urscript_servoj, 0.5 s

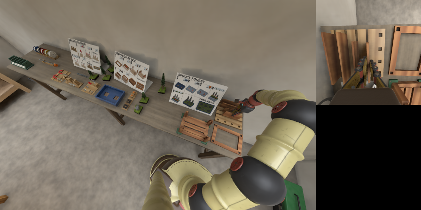R joints 4 37 25 70 0 47 68, 721 -47 98, 0 0 -100, -95 -30 0, 7. Torso joints 305. Base. Camera 34 231 928, 37 30 -88, 62 -78 0
servoj([0.0701, 0.6470, 0.4416, 1.2292, 0.0037, 0.8160, 1.1946])
rq_move(242)
set_torso([0.305])
set_base([0.000, 0.000, 0.0000])

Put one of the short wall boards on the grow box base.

servoj([-0.0486, 0.3571, 0.4783, 1.4716, 0.0026, 0.8282, 0.8775])
rq_move(254)
set_base([0.000, 0.000, 0.0003])
